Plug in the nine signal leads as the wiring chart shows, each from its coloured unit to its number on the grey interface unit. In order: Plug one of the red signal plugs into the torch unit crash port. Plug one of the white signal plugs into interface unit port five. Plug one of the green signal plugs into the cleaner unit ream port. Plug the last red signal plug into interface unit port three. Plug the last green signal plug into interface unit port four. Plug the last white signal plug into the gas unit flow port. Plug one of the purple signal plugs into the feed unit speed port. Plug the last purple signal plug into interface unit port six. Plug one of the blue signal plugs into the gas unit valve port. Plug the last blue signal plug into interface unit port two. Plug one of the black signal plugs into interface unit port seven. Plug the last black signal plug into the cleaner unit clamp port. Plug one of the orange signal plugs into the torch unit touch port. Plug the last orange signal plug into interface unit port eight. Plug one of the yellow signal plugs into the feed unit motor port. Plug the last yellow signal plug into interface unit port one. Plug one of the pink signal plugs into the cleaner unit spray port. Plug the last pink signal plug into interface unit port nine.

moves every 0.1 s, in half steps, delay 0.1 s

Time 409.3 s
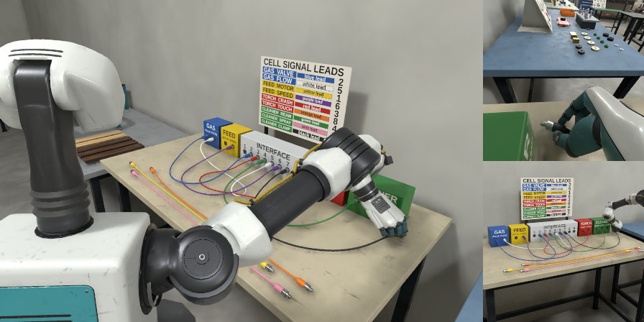C524 R607635437547586517533501405004t516534624i516559625m506545563r490542556l478541551e547556388

R446438491498464499500
R440442506498448499500t501514496i502487496
R456476522500448500500t501516495i502485494
R480514533500460500500t502518494i503482493
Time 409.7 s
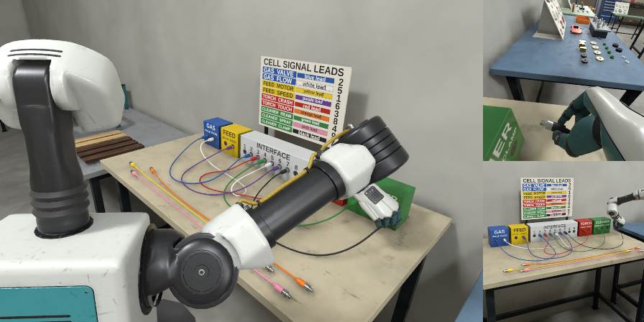C524 R597625437541587529557501418003t516534624i516559625m506545563r490543556l478541551e552549374

R506534536501478498500t502516495i503484494
R521528531t501513495i502487495m500500499
R517512517500498500500t502516495i502485494
Rt502518493i502483493
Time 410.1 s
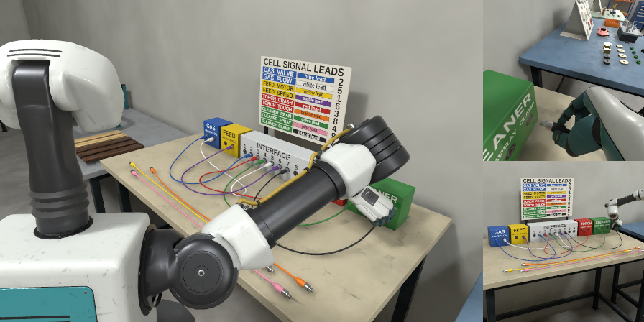C524 R599631445537586534568500427003t516534624i516558625m506545563r490543556l478541551e549550380

Rt502516494i503485494
Rt501510497i501491497r500500499
hold
hold
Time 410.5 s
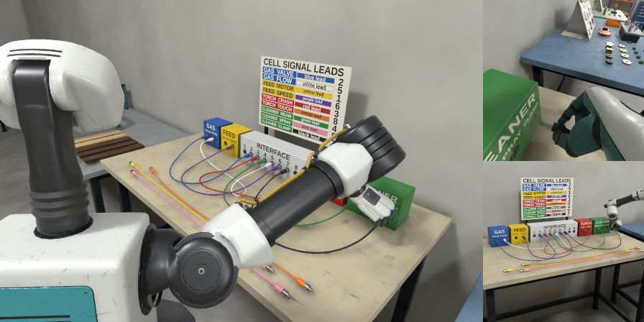C524 R599631445536587534568500427004t516534624i516559625m506545562r490543556l478541551e550550380

R502494505500502500500
R507492509500506500500
R507492511
R504494508
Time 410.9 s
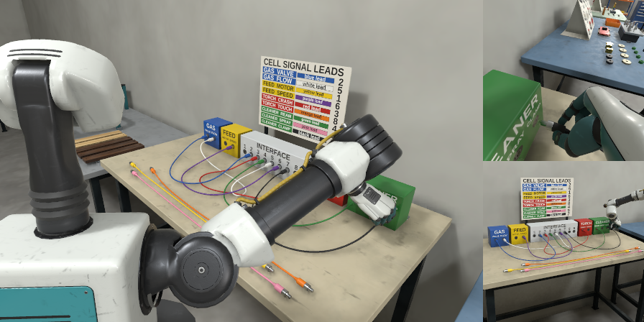C524 R600630446537587533566500425004t516534624i516559625m506545562r490543556l478541551e548550383

R503496503
R504496501
R504496501
R502496501
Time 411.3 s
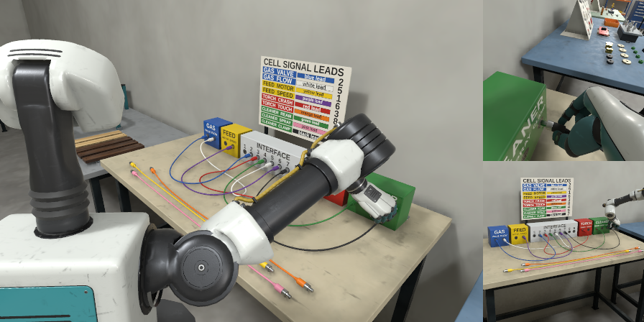C524 R601630448537587533566500425004t516534624i516559625m506545562r490543556l478541551e547550385

R502496501t502511496i502490496
R504496501t503514495i502487495
Rt503516495i503485494
R502494501t504518494i503482493
